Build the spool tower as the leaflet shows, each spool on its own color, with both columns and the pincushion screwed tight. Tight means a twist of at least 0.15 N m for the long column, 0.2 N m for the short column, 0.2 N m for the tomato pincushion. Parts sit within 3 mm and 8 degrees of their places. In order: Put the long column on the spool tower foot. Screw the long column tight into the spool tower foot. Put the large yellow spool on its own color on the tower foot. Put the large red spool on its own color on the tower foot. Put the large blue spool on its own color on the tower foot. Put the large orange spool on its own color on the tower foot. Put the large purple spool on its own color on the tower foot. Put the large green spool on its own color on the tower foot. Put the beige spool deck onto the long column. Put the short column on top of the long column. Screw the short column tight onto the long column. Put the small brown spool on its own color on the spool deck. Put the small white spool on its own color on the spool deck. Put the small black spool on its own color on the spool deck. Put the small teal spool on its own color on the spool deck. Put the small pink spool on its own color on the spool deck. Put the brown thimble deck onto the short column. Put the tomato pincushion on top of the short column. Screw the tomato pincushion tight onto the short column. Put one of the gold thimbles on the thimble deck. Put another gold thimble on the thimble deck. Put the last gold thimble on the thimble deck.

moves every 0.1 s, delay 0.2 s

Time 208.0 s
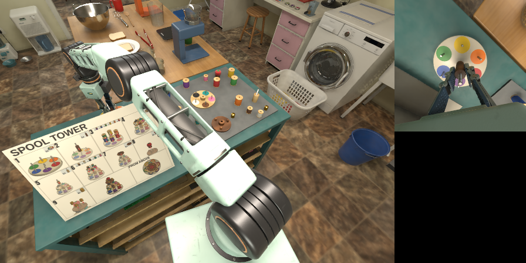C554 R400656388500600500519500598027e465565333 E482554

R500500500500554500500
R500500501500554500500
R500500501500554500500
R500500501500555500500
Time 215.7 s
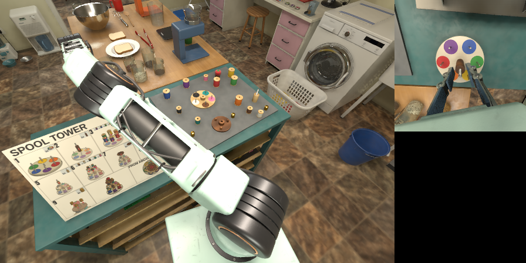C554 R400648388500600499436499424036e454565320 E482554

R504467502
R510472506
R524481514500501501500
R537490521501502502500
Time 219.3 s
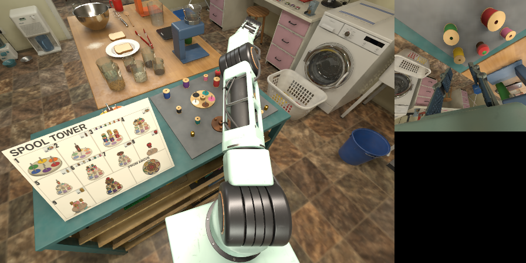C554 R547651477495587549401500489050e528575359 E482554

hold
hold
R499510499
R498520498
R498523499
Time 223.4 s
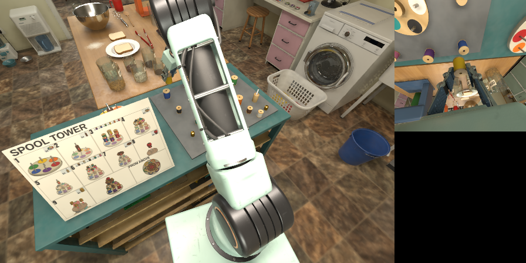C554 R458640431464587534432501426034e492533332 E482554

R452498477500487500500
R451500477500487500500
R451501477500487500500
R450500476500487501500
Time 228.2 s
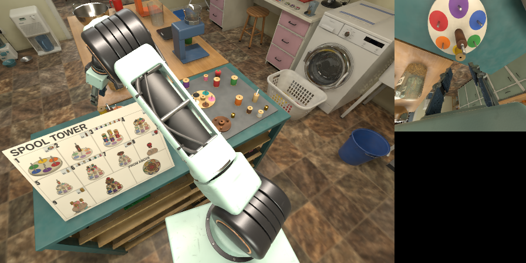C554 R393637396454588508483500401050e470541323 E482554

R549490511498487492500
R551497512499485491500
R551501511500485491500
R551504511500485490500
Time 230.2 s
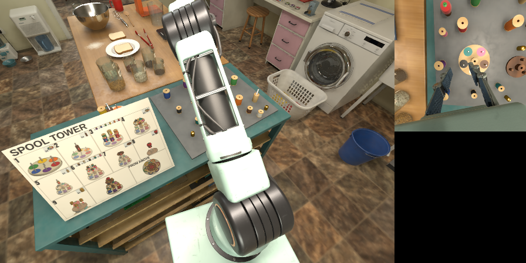C554 R497643437511598514580500440050e496547344 E482554

R543508527506491497500
R542509527505493498500
R536512524503496499500
R523514516
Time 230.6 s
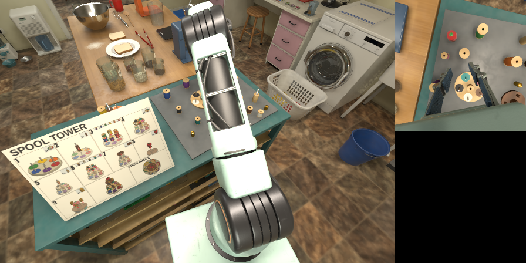C554 R518647450514596525589499454050e507552350 E482554

R510514507501499500500
R502507503
R500502500
hold
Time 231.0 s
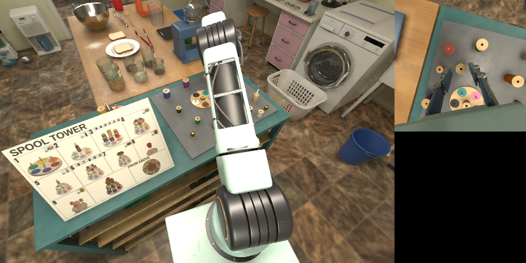C554 R524652455513596526590499456050e511558353 E482554

hold
R500511500
R500521500
R501524500
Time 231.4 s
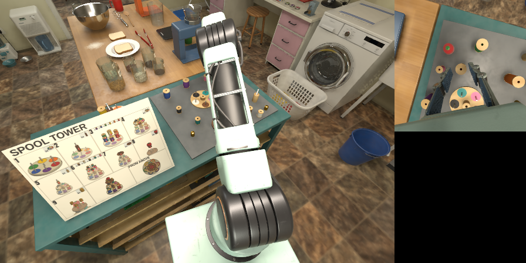C554 R524654455513596526590499456050e511559354 E482554

R500519500500500500477
R500512500
R500506500
hold
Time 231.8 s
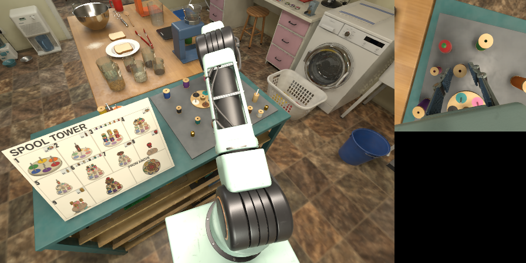C554 R524662455514596526590499456043e511563355 E482554

R501499500
R500492500
R498484500
R493479497
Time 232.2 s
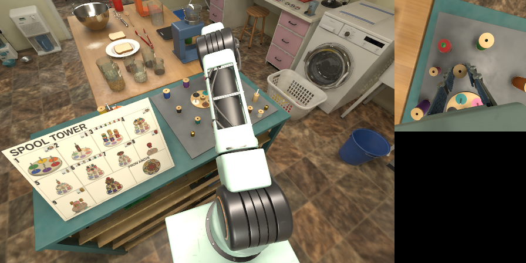C554 R524662455513596526590499456035e511564355 E482554

R488479495
R485482494
R487488493
R492495495
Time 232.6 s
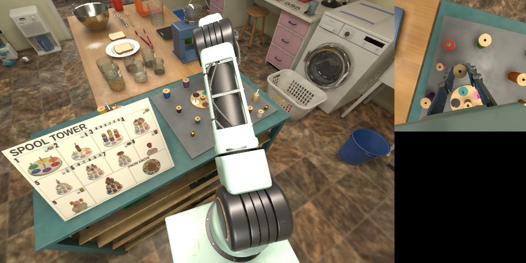C554 R521654453513596526590500456035e510558353 E482554

hold
hold
hold
R489495494
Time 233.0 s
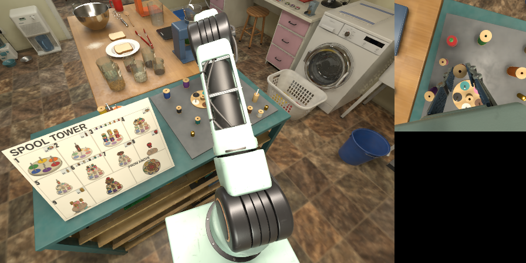C554 R518651452514596526590499456035e507554351 E482554

R477491488
R464490481500499499500
R456493477
R451494476500499500500
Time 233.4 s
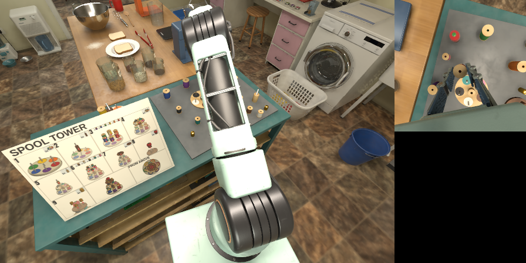C554 R511649448513595527590500456035e504551349 E482554

R451496476500498500500
R453497476
R453497476499499500500
R452497475499498500500
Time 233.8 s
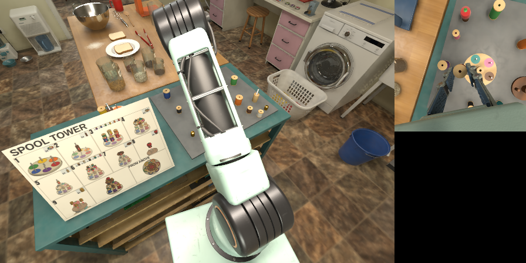C554 R490647437513595527591499459035e493543340 E482554

R451497475
R452497475
R454498476499499500500
R452500477499498500500
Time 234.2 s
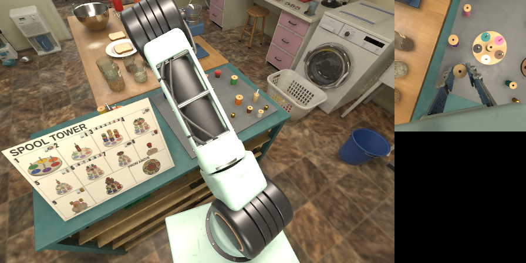C554 R469645426513595527592499460035e482540332 E482554

R451500478500498500500
R451500478500498500500
R452498478
R452498476500499501500
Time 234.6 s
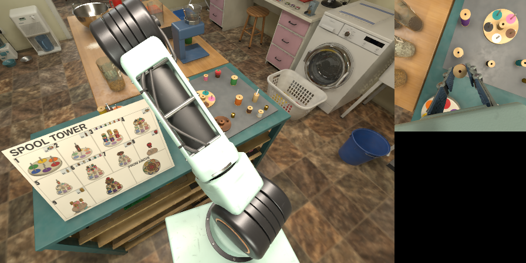C554 R448645415512595527593499463035e473540324 E482554

R453498476500498501500
R453499476
R455500478
R461504481
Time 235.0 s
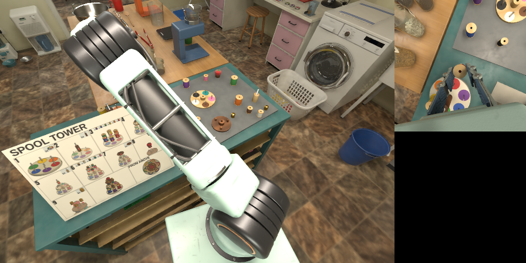C554 R425644403511595528594499465035e463544317 E482554

R474509487500499500500
R487511493
R496511498
R500507500
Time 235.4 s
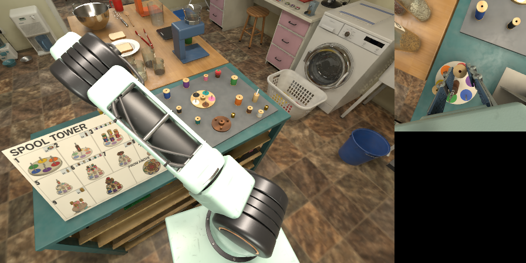C554 R413647397512595528594499465035e458549314 E482554

hold
hold
hold
hold
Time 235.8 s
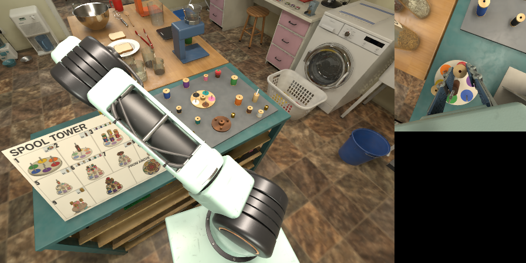C554 R413649397511595528594499465035e457550314 E482554

R501502499
R501504498
R501506499
R500508499
R500513500
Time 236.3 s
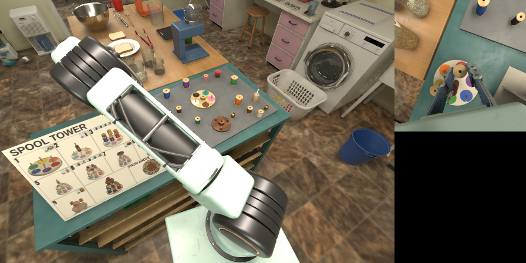C554 R413650396511595528594499465035e457550314 E482554

R500518499
R500519499
R500517499
R500510499
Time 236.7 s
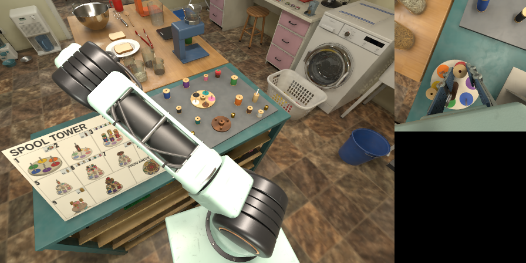C554 R413656396511595528594499465035e456553314 E482554

hold
hold
R500499499500500500515
R500497499500500500509
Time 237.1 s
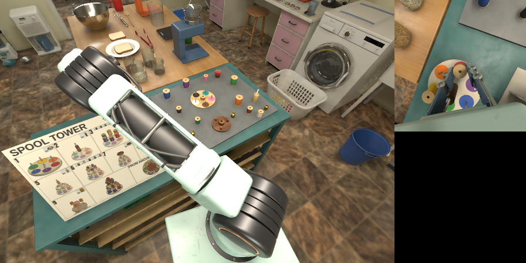C554 R413660396511595528594499465035e455555315 E482554

R500490500
R502483501
R502478501
R504476502499500500506
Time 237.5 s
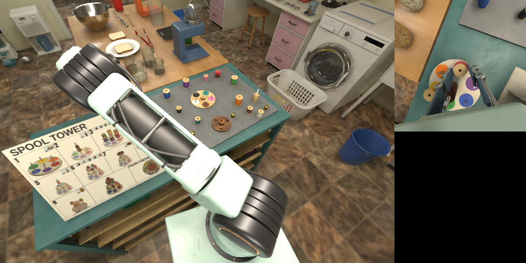C554 R413656396511595528594499466044e456552314 E482554

R514479509499499500500
R526484518499497500500
R536491525497494501500
R541497530496491501500e524491522
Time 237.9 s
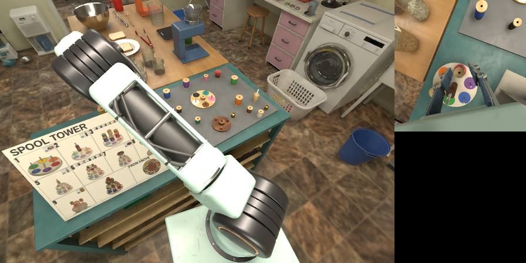C554 R418648399510596527594499467050e459548315 E482554

R542502532496490501500e524497524
R543504532496491501500
R543503533496491501500
R542502533497491501500
